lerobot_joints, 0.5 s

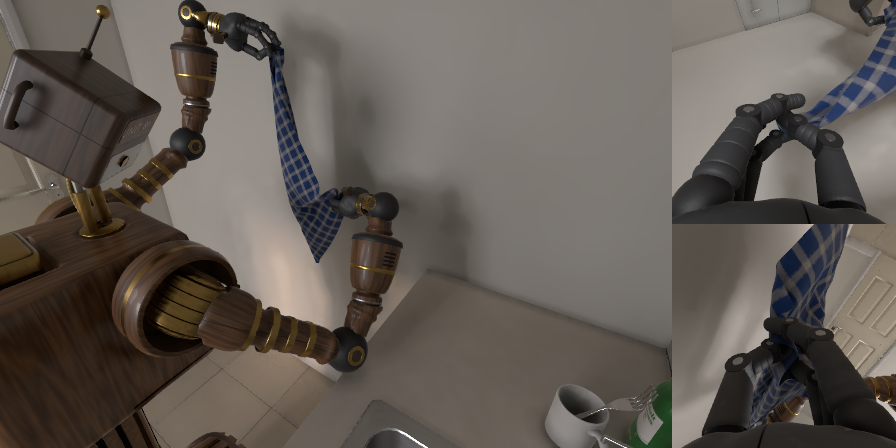R joints 42 33 106 -87 81 27, 603 -190 1188, 40 88 -25, -79 20 -58, 0, tips 0 -1 143, 23 -12 140, 0 10 150, -23 -11 140. L joints 113 -5 57 -122 103 152, 569 -10 1606, 41 -85 -33, 17 43 -89, 0, tips 0 1 142, 23 13 140, 0 -12 149, -23 11 141. Torso joints 671. Camera -137 -731 1569, 72 53 -45, 59 -81 -2
{"right_j1.pos": 42.2, "right_j2.pos": 32.6, "right_j3.pos": 105.9, "right_j4.pos": -86.7, "right_j5.pos": 81.4, "right_j6.pos": 26.7, "right_grip.pos": 0, "right_thumb_x.pos": 0.0, "right_thumb_y.pos": -1.1, "right_thumb_z.pos": 142.6, "right_index_x.pos": 23.0, "right_index_y.pos": -11.7, "right_index_z.pos": 139.9, "right_middle_x.pos": 0.0, "right_middle_y.pos": 10.3, "right_middle_z.pos": 150.1, "right_ring_x.pos": -23.0, "right_ring_y.pos": -11.2, "right_ring_z.pos": 140.3, "left_j1.pos": 113.3, "left_j2.pos": -4.8, "left_j3.pos": 56.9, "left_j4.pos": -121.9, "left_j5.pos": 102.8, "left_j6.pos": 152.3, "left_grip.pos": 0, "left_thumb_x.pos": 0.0, "left_thumb_y.pos": 1.1, "left_thumb_z.pos": 142.4, "left_index_x.pos": 23.0, "left_index_y.pos": 12.7, "left_index_z.pos": 139.9, "left_middle_x.pos": 0.0, "left_middle_y.pos": -12.1, "left_middle_z.pos": 149.1, "left_ring_x.pos": -23.0, "left_ring_y.pos": 11.3, "left_ring_z.pos": 140.6, "t1.pos": 671.0}

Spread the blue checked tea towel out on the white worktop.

{"right_j1.pos": 40.3, "right_j2.pos": 61.6, "right_j3.pos": 110.8, "right_j4.pos": -75.1, "right_j5.pos": 63.7, "right_j6.pos": 18.1, "right_grip.pos": 0, "right_thumb_x.pos": 0.0, "right_thumb_y.pos": 18.3, "right_thumb_z.pos": 129.5, "right_index_x.pos": 23.0, "right_index_y.pos": -11.6, "right_index_z.pos": 139.8, "right_middle_x.pos": 0.0, "right_middle_y.pos": -14.5, "right_middle_z.pos": 139.4, "right_ring_x.pos": -23.0, "right_ring_y.pos": -11.7, "right_ring_z.pos": 139.9, "left_j1.pos": 109.9, "left_j2.pos": -5.6, "left_j3.pos": 65.3, "left_j4.pos": -115.5, "left_j5.pos": 101.0, "left_j6.pos": 147.8, "left_grip.pos": 0, "left_thumb_x.pos": 0.0, "left_thumb_y.pos": -17.7, "left_thumb_z.pos": 129.8, "left_index_x.pos": 23.0, "left_index_y.pos": 12.8, "left_index_z.pos": 139.9, "left_middle_x.pos": 0.0, "left_middle_y.pos": 10.7, "left_middle_z.pos": 139.2, "left_ring_x.pos": -23.0, "left_ring_y.pos": 12.6, "left_ring_z.pos": 139.7, "t1.pos": 671.2}
